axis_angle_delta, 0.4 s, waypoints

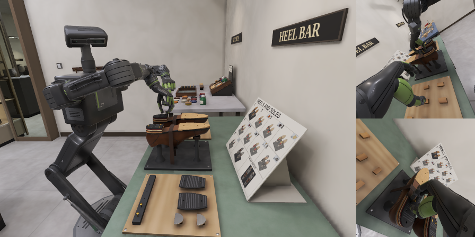R 394 71 1007, 0 -28 -96, 97 23 -7, 12, tips 15 34 124, 24 60 125, 6 60 125, -10 40 66, -22 39 60. L 314 318 1032, 19 -29 -94, -51 79 -34, 67, tips 15 -6 124, 24 -88 126, 7 -87 126, -10 -41 66, -22 -39 59. Base. Camera 771 -802 1285, -31 89 -32, 95 32 -4

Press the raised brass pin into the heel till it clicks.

right position: -0.1 -0.1 1.0; rotation: 0.85 -0.53 0.05 0.4; gripper: 1.2; thumb: 0.0 0.0 0.0; index: 0.0 -0.1 0.0; middle: 0.0 -0.1 0.0; ring: 0.0 0.0 -0.1; little: 0.0 0.0 -0.1
left position: 0.0 0.0 0.0; gripper: 6.6; thumb: 0.0 -0.1 0.0; index: 0.0 0.0 0.0; middle: 0.0 0.0 0.0; ring: 0.0 0.0 0.0; little: 0.0 0.0 -0.1
base: 0.0 0.0 0.0
